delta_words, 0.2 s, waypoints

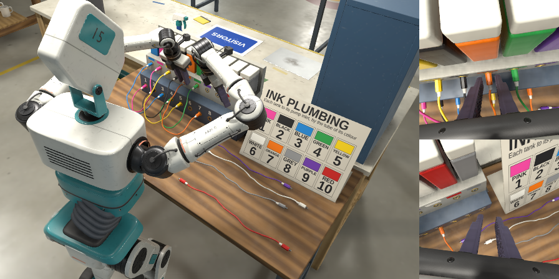R 88 841 1112, 35 93 13, 35 0 -94, 26. L -83 907 1344, 23 93 30, 79 0 -61, 26. Base. Camera 1071, 2 69 73, 100 -3 0

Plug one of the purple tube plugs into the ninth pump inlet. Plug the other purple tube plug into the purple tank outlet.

R left 1 up 1 near 1 ccw 1 close 1 L left 10 up 20 near 10 tipaway 0 B500500500
